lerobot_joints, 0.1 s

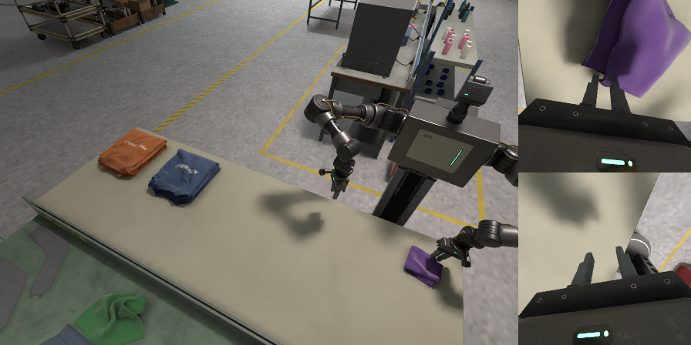R joints 114 49 -123 128 -69 3 41, 418 -326 972, 0 0 -100, -83 -56 0, 40. L joints 89 39 -117 125 -54 -17 3, 402 200 853, 5 -22 -97, 23 -95 22, 22. Torso joints 759. Base. Camera 1361 -170 2016, -59 -38 -72, -55 83 2
{"right_j1.pos": 113.7, "right_j2.pos": 48.6, "right_j3.pos": -122.7, "right_j4.pos": 128.1, "right_j5.pos": -69.2, "right_j6.pos": 3.4, "right_j7.pos": 41.3, "right_grip.pos": 37, "left_j1.pos": 88.7, "left_j2.pos": 39.1, "left_j3.pos": -117.0, "left_j4.pos": 125.4, "left_j5.pos": -53.8, "left_j6.pos": -17.4, "left_j7.pos": 3.0, "left_grip.pos": 20, "t1.pos": 759.4, "forward.pos": 0.0, "left.pos": 0.0, "turn_left.pos": 0.0}

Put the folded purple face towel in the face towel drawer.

{"right_j1.pos": 113.7, "right_j2.pos": 48.7, "right_j3.pos": -122.7, "right_j4.pos": 128.0, "right_j5.pos": -69.2, "right_j6.pos": 3.4, "right_j7.pos": 41.2, "right_grip.pos": 37, "left_j1.pos": 91.2, "left_j2.pos": 40.1, "left_j3.pos": -116.6, "left_j4.pos": 124.8, "left_j5.pos": -55.5, "left_j6.pos": -13.0, "left_j7.pos": 0.9, "left_grip.pos": 25, "t1.pos": 759.4, "forward.pos": 0.1, "left.pos": 0.0, "turn_left.pos": 0.0}
